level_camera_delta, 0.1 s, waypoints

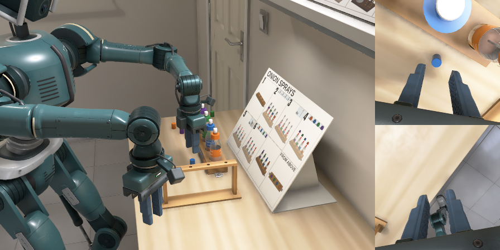R -97 558 723, 0 100 0, -54 0 -84, 24. L -12 654 1188, 0 100 0, 46 0 -89, 34. Base. Camera 1575, -2 44 90, 100 4 0

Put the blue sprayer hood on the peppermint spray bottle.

R501500500500500500499 L499505501500500500500
